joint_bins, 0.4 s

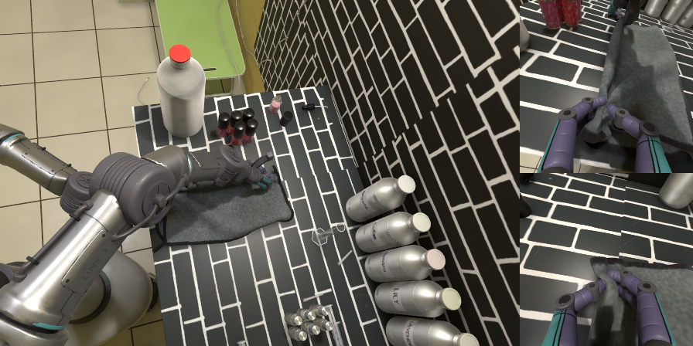R joints 92 -5 -23 58 122 12 4, 497 -313 820, 50 -48 -72, -54 -82 18, 0, tips 0 -3 91, 8 6 94, -8 8 95. L joints 51 2 86 87 4 51 -16, 331 -147 820, 59 -56 -59, -62 -78 12, 1, tips 0 5 92, 8 -6 95, -8 -10 95. Torso joints 330. Camera 192 -315 1545, 38 3 -92, 51 -84 19

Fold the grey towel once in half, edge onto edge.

128 128 128 128 128 128 128 0 128 128 128 128 128 128 128 128 128 139 136 119 138 132 128 115 181 128 176 150 128 81 145 128 85 142 128
